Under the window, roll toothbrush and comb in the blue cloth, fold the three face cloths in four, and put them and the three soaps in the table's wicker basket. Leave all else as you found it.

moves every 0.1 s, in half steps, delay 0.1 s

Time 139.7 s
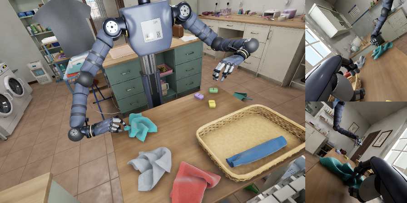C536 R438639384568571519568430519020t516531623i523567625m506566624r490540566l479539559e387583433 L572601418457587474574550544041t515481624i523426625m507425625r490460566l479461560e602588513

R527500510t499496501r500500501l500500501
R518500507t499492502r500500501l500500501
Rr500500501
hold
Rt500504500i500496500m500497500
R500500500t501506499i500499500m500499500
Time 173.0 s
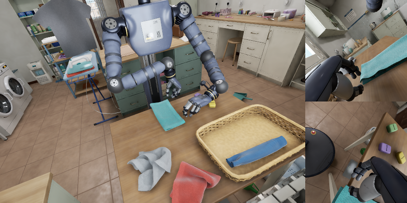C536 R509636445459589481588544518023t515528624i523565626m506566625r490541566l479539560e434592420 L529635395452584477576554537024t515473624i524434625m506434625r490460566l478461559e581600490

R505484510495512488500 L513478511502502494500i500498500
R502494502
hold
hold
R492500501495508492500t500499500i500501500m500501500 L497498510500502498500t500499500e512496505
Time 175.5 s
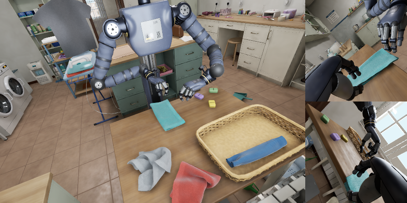C536 R494636448515588455571459443043t515518624i524575626m506576625r490541566l479539560e395600451 L527627417459591489587542525020t515470624i524435625m506436625r490460566l478461559e591596500

R481522487489522477500t500498500i500502500m500501500
R481522487489522477500m500501500
R481520487489522477500t500498500i500502500m500502500
R481520487490524475500t500499500
R481522485490524475500t500498500m500502500
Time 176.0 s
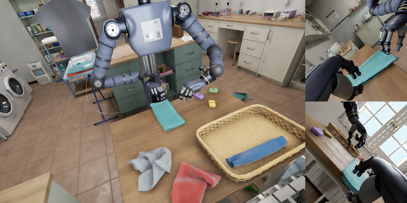C536 R489642443523579443547440435048t515516624i524578626m506578625r490541566l479539560e393601458 L527627417459591489587542525020t515470624i524435625m506436625r490460566l478461559e591596500

R483522485489522477500t500499500
R483518487489520479500
R488512493493514488500
R496504498498506496500
hold
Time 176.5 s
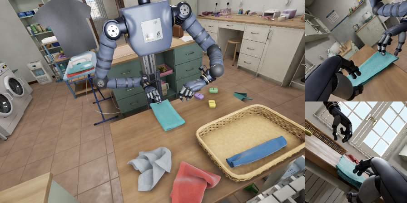C536 R486646440525570433525429435050t515515624i524579626m506579625r490541566l479539560e395604462 L527627417459591489587542525020t515470624i524435625m506436625r490460566l478461559e591596500

hold
R505500486
R512500473
R514500465e510500477
R512500469t500504500i500495500m500496500
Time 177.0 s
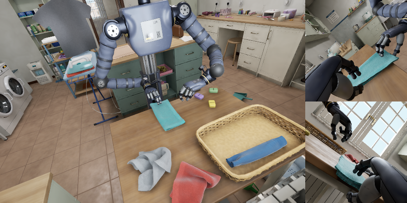C536 R487646436525570434525429434050t515515624i524579626m506580625r490541566l479539560e396604459 L527626417459591489587542525020t515470624i524435625m506436625r490460566l478461559e591596500

R507496482t500505500i500494500m500495500
R500492500t500509500i500491500m500491500
R495488508t500510500m500495500
R495488510t500507500i500494500m500492500
R497490508t500509500i500494500m500493500
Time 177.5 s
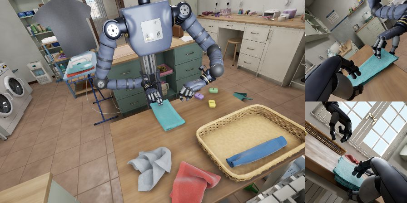C536 R488644434525570434525429434031t515524624i524569626m506571625r490541566l479539560e396603458 L527626417459591489587542525020t515470624i524435625m506436625r490460566l478461559e591596500

R497492508t500503500i500494500m500495500
R497494508t500504500i500494500m500495500
R497494508t500503500i500493500m500495500
R498496504t500504500i500493500m500495500
Rt500504500m500495500
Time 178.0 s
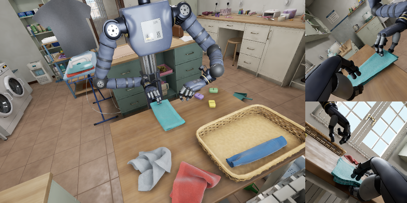C536 R487642436525571434525429434015t515531624i524560626m506562625r490541566l479539560e395603459 L527627417459591489587542525020t515470624i524435625m506436625r490460566l478461559e591596500

Rt500504500m500495500
Rt500505500i500493499m500495500
Rt500505500m500494500
Rt500506499i500493499m500494499
Rt500503499i499493498m500493499
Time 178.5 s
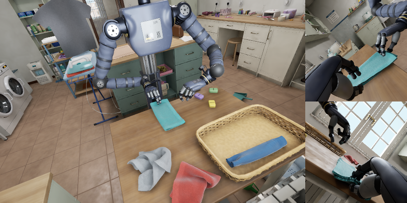C536 R487642436525570434525429434006t515534625i524554626m507556627r490541566l479539560e395603459 L527627417459591489587542525020t515470624i524435625m506436625r490460566l478461559e591596500

Rt500502499i499493498m500492499
Ri499497499
Rt500510498i498496499m499495498
Rt501521494i497492497m498492495r500500498l500500498
Rt502530489i496486494m498488492r500500497l501500497
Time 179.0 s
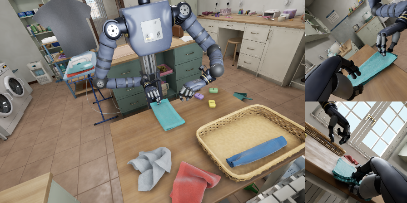C536 R487642436525570434525429434004t515533625i524552626m506552627r490541565l478539559e395603459 L527627417459591489587542525020t515470624i524435625m506436625r490460566l478461559e591596500

Rt503531487i495485493m498486491
R498492504r500500497l501501497
R495484510r500500497
R495478514i500484494l500500498
R495476514r500500497l500500498
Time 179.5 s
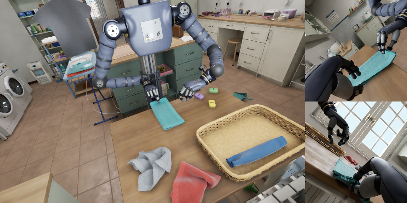C536 R487639438525571434525429434003t514534625i519552626m509552626r490540561l479540555e394603459 L527627417459591489587542525020t515470624i524435625m506436625r490460566l478461559e591596500

R495476518l500500498
R492476524t504531487i500484493r500501497l500501498
R490476525l500501498
R488474525
R488474525r500501499l500501498e494496506
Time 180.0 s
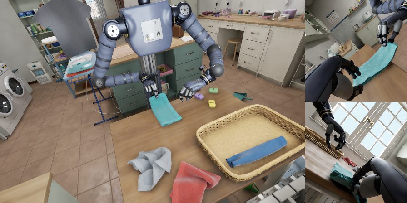C536 R485632443525571434525429434003t514534625i519552626m509552626r490541557l478541552e392602462 L527627417459591489587542525020t515470624i524435625m506436625r490460566l478461559e591596500

R490474525
R492474526r499501499
R490474525r499501499
R493480520
hold
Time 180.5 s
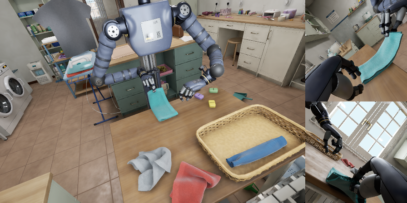C536 R482626450525571434525429434003t514534625i519552626m509552626r490543556l478542551e390601465 L527627417459591489587542525020t515470624i524435625m506436625r490460566l478461559e591596500

hold
hold
hold
R500500502
R495498510
R493496520
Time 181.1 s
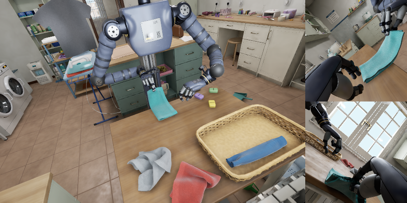C536 R482626450525570434525429434003t514534625i519552626m509552626r490543556l478542551e390601465 L527627417459591489587542525020t515470624i524435625m506436625r490460566l478461559e591596500

R490494523
R490494523
R490494523
R493494520
R502490496
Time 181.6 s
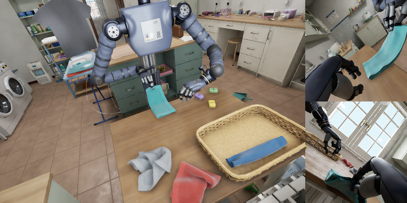C536 R480624456525571434525429434003t514534625i519552626m509552626r490543556l478542551e389601469 L527627417459591489587542525020t515470624i524435625m506436625r490460566l478461559e591596500

R512484473
R515482461e508500472
R515482459
R517488455502500500500
R519492453506500502500
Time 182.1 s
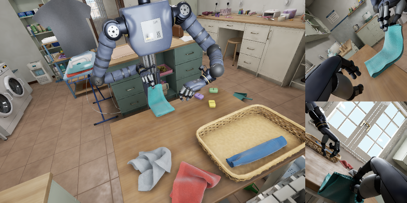C536 R483620449525571434525429434003t514534625i519552626m509552626r490543556l478542551e390601463 L527627416459591489587542525020t515470624i524435625m506436625r490460566l478461559e591595500

R519496451506500502500
R519496451508500503500
R517504449514500505500
R519508447521500509500e514498463
R519512447525500510500e519500459
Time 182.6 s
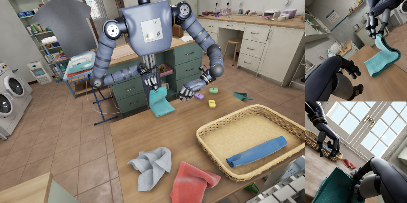C536 R488621435522578441528437427003t514534625i519552626m509552626r490543556l478542551e393601456 L527627417459591489587542525020t515470624i524435625m506436625r490460566l478461559e591595500

R519510453526500508500
R512506473516500505500
hold
R500498500m496486493
hold
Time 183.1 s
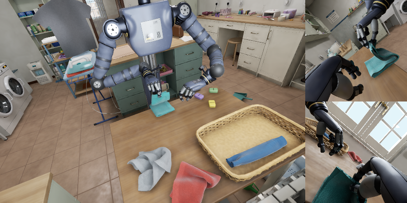C536 R491623428518586453531450419003t514534625i519552626m509552626r490543556l478542551e396601451 L527627417459591489587542525020t515470624i524435625m506436625r490460566l478461559e591596500

hold
hold
R503506490512500505500
R507510482523500510500
R510510477527500510500
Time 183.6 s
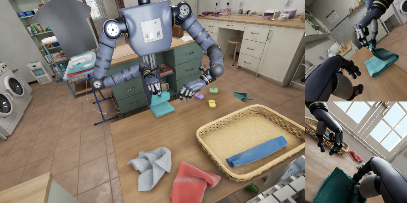C536 R491623426516589458532455417003t514534625i519551626m509551626r490543556l478542551e397601449 L527626417459591489587542525020t515470624i524435625m506436625r490460566l478461559e591596500

R510510477527500510500
R510510477527500512500
R509510479527500512500e524496467
R509510479527500510500
R510510477527500510500
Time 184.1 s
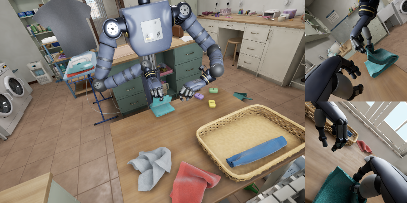C536 R493627421506598482535481408003t514533625i519550625m509551625r490543556l478542551e403600442 L527626417459591489587542525020t515470624i524435625m506436625r490460566l478461559e591596500

R507512480527500510500
R505512484525500510500
R505514486525500510500
R505512486525500510500
R505512486525500510500
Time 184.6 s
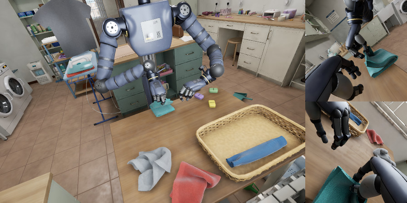C536 R495630418498600506536507407002t514532626i519550625m508550625r490543556l478542551e409600437 L527627417459591489587542525020t515470624i524435625m506436625r490460566l478461559e591596500

R505512486523500510500
R505514486525500510500
R505514486525500510500
R505512490525500510500
R503512492523500510500
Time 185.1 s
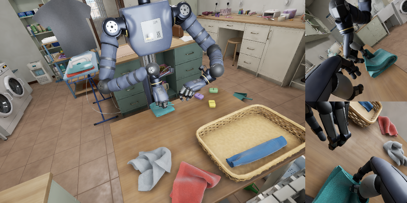C536 R496634415489595529534531411002t514532626i519549625m508549625r490543556l478542551e415600433 L527627417459591489587542525020t515470624i524435625m506436625r490460566l478461559e591596500

R503512492523500510500
R503514492525500510500
R503512492525500510500
R502512494524500508500
R502508496514500505500e513494489
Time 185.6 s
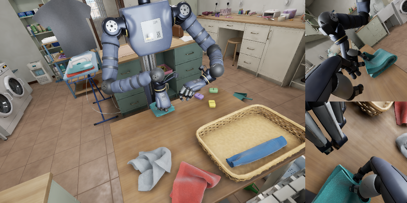C536 R496637414481584550530554421002t514532626i519548625m508548624r490543556l478542551e422599430 L527627417459591489587542525020t515470624i524435625m506436625r490460566l478461559e591596500

hold
hold
hold
hold
hold
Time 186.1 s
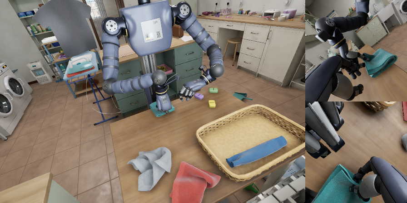C536 R496637414479582553529557423002t514532626i519548625m508548624r490543556l478542551e423599429 L527627417459591489587542525020t515470624i524435625m506436625r490460566l478461559e591596500

hold
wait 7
R500498500t504532488i501489495m497491495l500500501 L508496505
R500498498t503523492i502493497m498496497r500498502l501499503 L518492507500498500500
R502496498t501504497i503507500m500510500r500498507l501498506 L523492510500496500500
R502496496t501497498i501512500m502516501r500499505 L523492510500496500500
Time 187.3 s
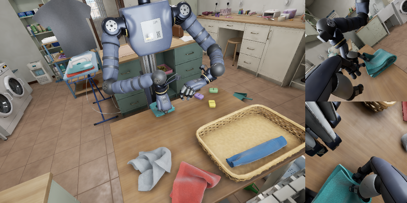C536 R496637413479582553529557423003t515532626i523549625m505550624r490541557l478541552e423599429 L529625417459591488587542526020t515470624i524435625m506436625r490460566l478461559e593595502

R505498486t500496499i501517501m501517501r500500504l500499503 L522490507500496500500
R508498476t500494500i501515500r500500502l500500502 L522490507500496500500
R510498471t500497500i500506500m500503500r500500502 L522492507
R512498471t500499500r500500502l500500502 L520494507500498500500
R512496471i500498500m499498500r500500502 L512496507500498500500
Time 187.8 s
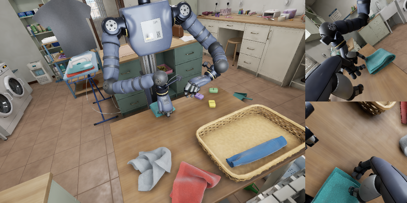C536 R498637408479582553529557423025t515528624i524567625m507567625r490541563l478540558e426597426 L535623420460591487586542529020t515470624i524435625m506436625r490460566l478461559e596593506

R510494473498500500500t500499500i500501500m500501500r500500502
R505484482490500495500i500501500l501500501 L500498500
R503472492482500493500t500497500i500503500m500503500
R498466498478500493500
R498468500480500493500l500499500
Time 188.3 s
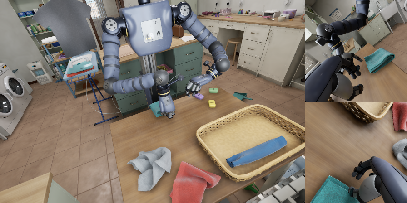C536 R500632403482587546531549419027t515526624i524568625m506568625r490541566l479540559e425596425 L536623420460591487586542529020t515470624i524435625m506436625r490460566l478461559e596592507

R500480500488500495500
hold
hold
R500500500500500500500
R500500502498500500500t500497500i500502500m500502500
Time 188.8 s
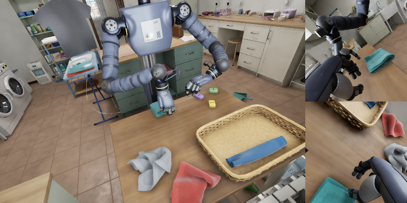C536 R500629403485591539532542415029t515525624i524569625m506569625r490541566l478539559e424595425 L536623420460591487586542529020t515470624i524435625m506436625r490460566l478461559e596593506

R495498514486500495500
R490496525475500490500t500496500i500504500m500504500
R486494531469500488500
R486494533467500488500t500496500i500504500m500504500
R488494531467500488500
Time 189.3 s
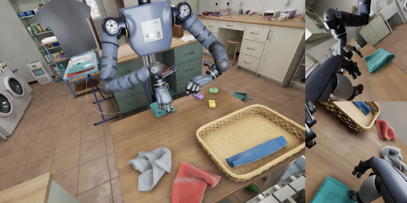C536 R498628407491597521535523409037t515521624i524573625m506573625r490541566l478539559e415598430 L536623420460591487586542529020t515470624i524435625m506436625r490460566l478461559e596593506

R488496531469500488500t500496500i500503500m500504500
R488496531469500488500
R488496531469500488500t500496500i500504500m500504500e462504528
R488496531469500488500i500503500e464504528
R488498533469500488500t500496500i500504500m500503500e466504534
